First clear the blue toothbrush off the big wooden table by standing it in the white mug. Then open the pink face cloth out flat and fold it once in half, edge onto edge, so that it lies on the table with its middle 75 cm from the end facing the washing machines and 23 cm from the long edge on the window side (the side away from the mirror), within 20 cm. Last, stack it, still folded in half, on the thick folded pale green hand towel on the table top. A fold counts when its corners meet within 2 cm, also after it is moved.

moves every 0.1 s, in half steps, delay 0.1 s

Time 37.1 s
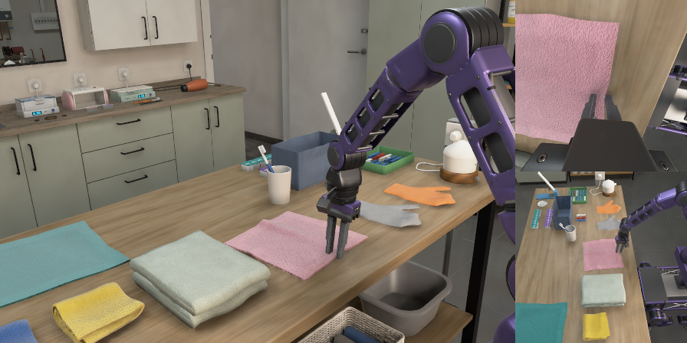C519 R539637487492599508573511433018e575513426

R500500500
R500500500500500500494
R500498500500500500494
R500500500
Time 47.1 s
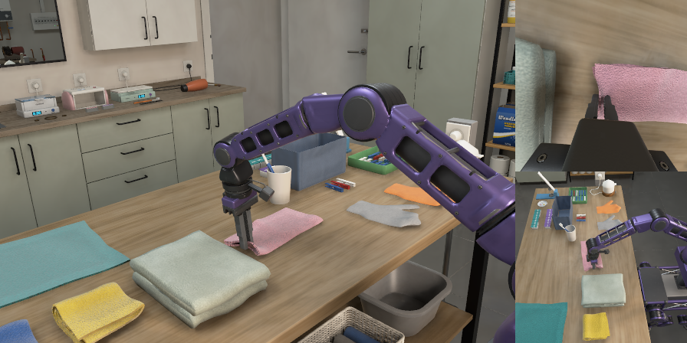C519 R488635498508599510565487575008e547542440

R500504500500500500500
R498498496504500498500
R494488494508500492500
R492480492510500488500
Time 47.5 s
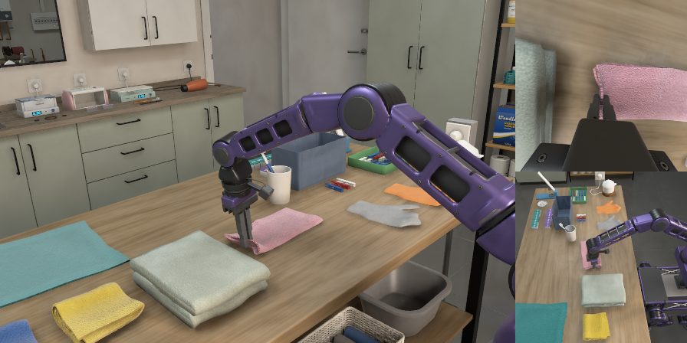C519 R487634498511599513564483575005e545542438

R492474492512500488500
R494476492510500490500
R494482494508500494490
R498490498
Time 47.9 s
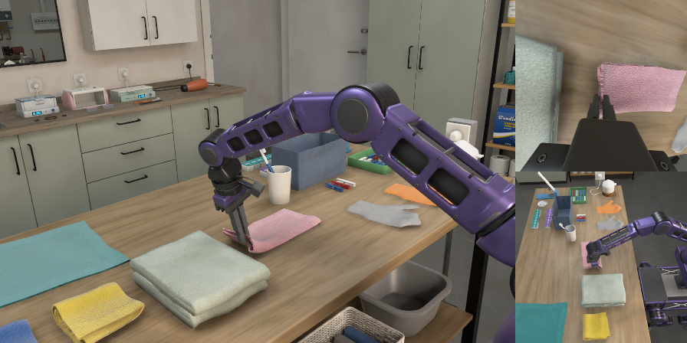C519 R486629496517596520563474573005e542541434

hold
R500500500500500498500
hold
hold
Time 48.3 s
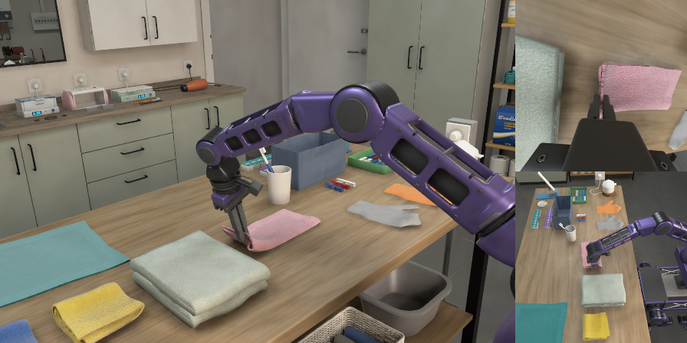C519 R486629496518596521563473573005e542541433

hold
R492478500504504496500
R480454495508508494500
R468440487508510492500
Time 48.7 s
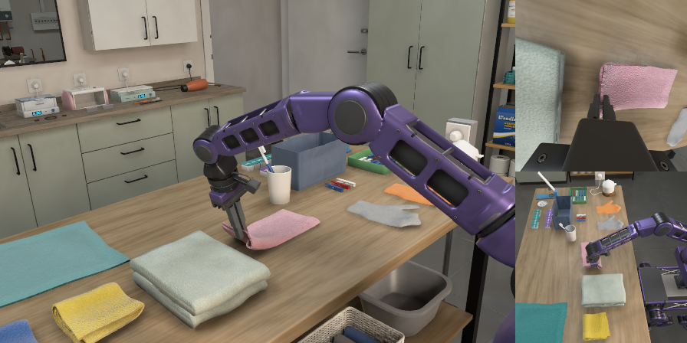C519 R484624495520595523564470570005e540541432

R461440479506510494500
R451452467504508496500
R443468454502506498500
R436484446502504500500
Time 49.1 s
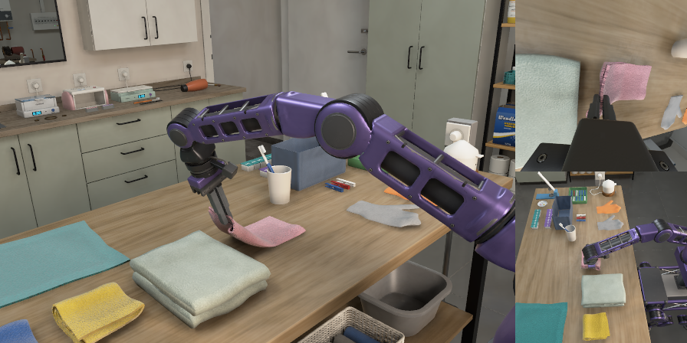C519 R474614488524594524567466566005e533547428

R436494444502502502500
R436498442502500506500
R436500440504498508500
R438500438506496510500
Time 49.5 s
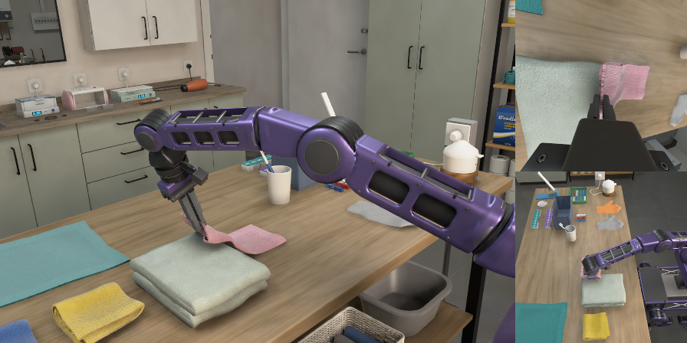C519 R460613475521594526568467565005e526554422

R438502438506496512500
R438500436506496514500
R438502434506494514500
R442500432506492512500
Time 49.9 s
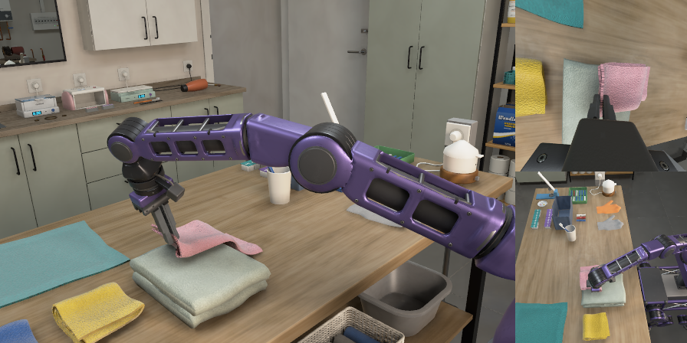C519 R447613461511595531569471566005e523553413

R448500432504488508500
R462500431500482502500
R478500433498476494500
R502500438496470484500
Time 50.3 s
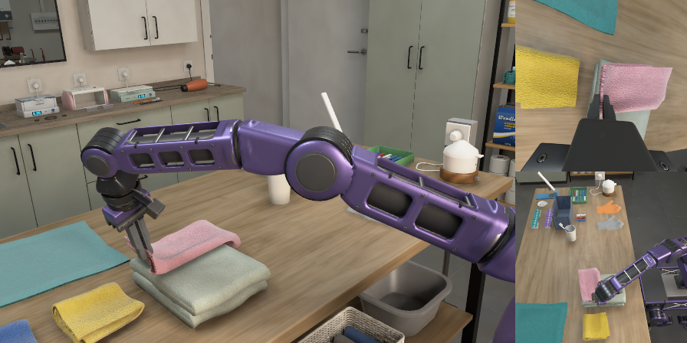C519 R439613447506594533560471574005e521553406

R522502443493462478500
R539500453495456480500
R551498465496452484500e550414495
R559498474498450492500
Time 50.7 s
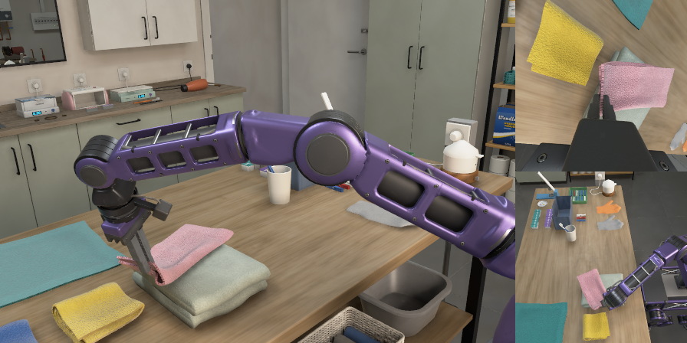C519 R446613436509594533530466589005e526541402

R562500484498448496500
R566500492498448498500
R568502502498448498500
R566504504500450500500
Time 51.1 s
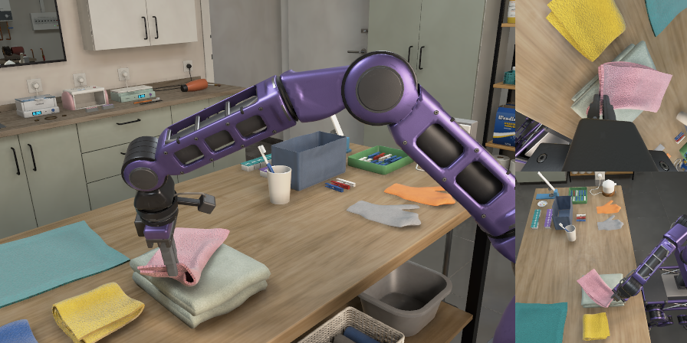C519 R460613435497594533493467594005e543522403

R560510506500454500500
R554516506500458498500
R546518505500464498500
R534516505500472500500
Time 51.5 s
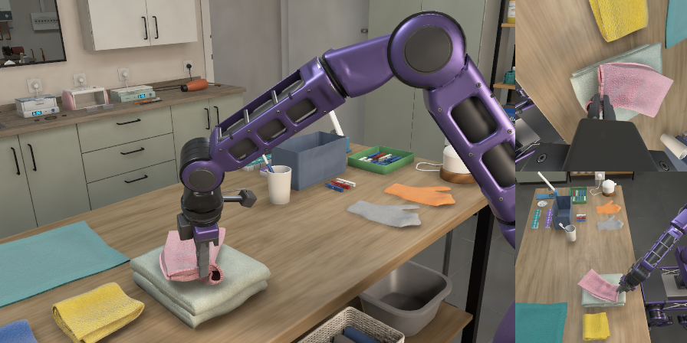C519 R472616436487594532465466587005e556513404

R524514505500480500500
R514508502
hold
hold
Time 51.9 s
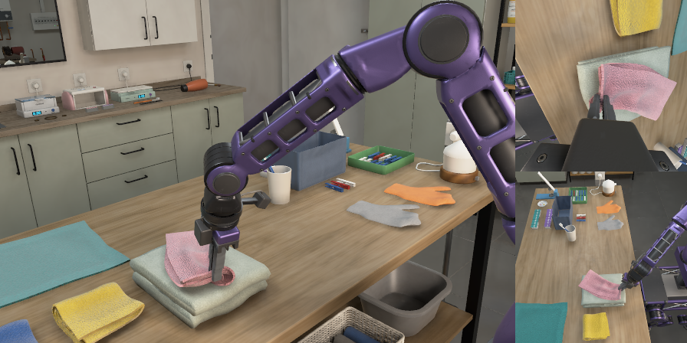C519 R475618437484594530457466584005e559512405

R500500500
hold
R500500496500504500500
R502500494500510498500
R502500490500516498500
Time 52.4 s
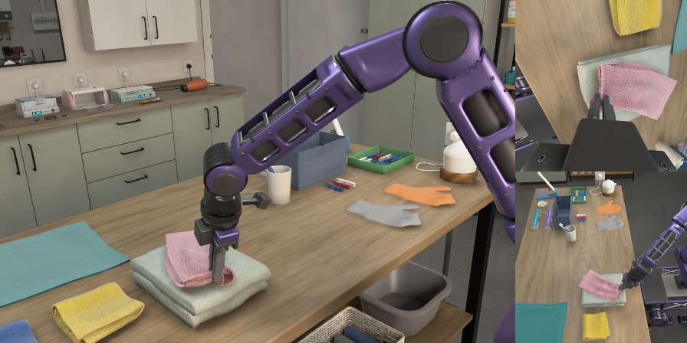C519 R475618436485594531460466585005e558512404

R502502488498520500500
R504502488500520500500
R504502490500520500500
R504500490500516500500
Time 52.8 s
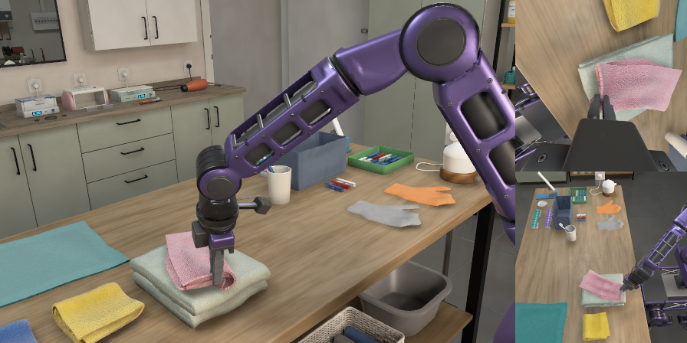C519 R476618434490594532473466590005e556512402

R502500492500512500500
hold
hold
hold
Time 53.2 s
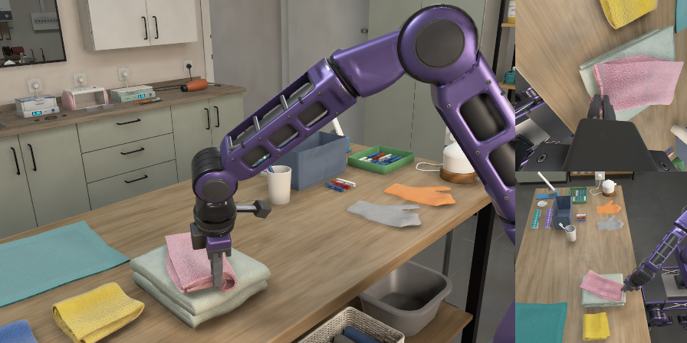C519 R476618433492594533478466591005e556512401

hold
R500500500500500500517
hold
hold
hold
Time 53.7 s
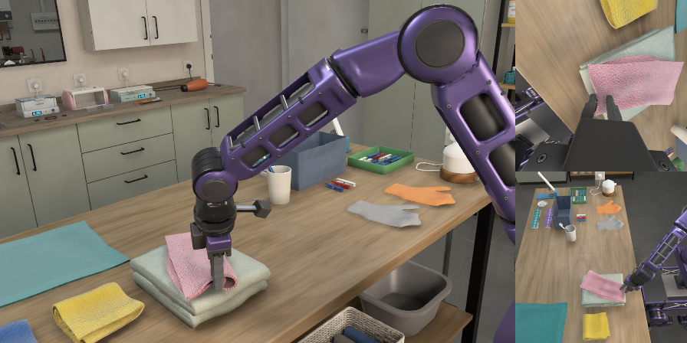C519 R476618433492594533478466591022e556512401

R502490496
R504474490
R506452484498500500518
R511436478496500500500
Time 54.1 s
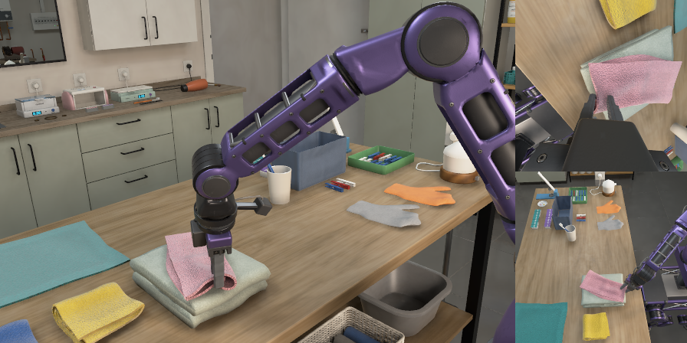C519 R477614431492594533478466591023e559511400

R517426476492500498539
R521424477490500498500
R521432481490500498526
R516450484492500498500
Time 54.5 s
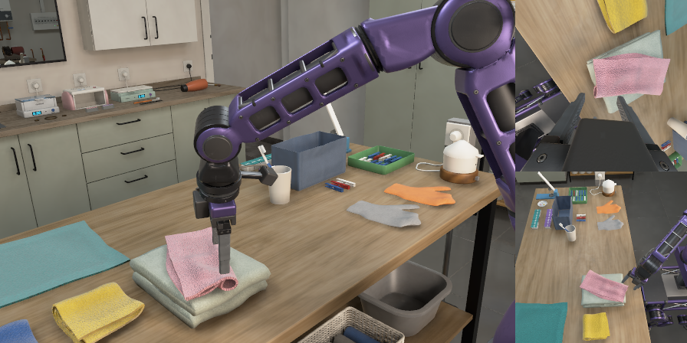C519 R481598427493596527477472593075e568506398

R508470492
R504488496
hold
hold
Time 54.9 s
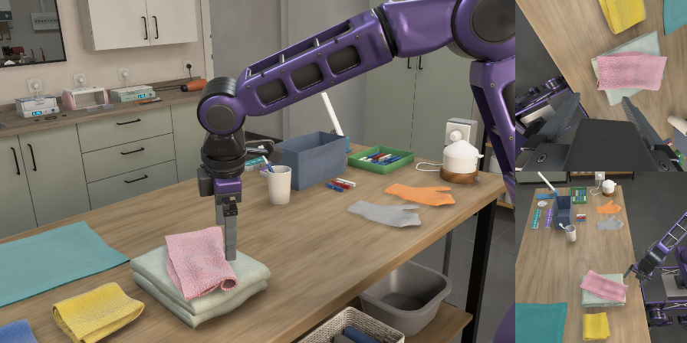C519 R483593425493597525477474594080e570505397

R498500500
hold
hold
hold
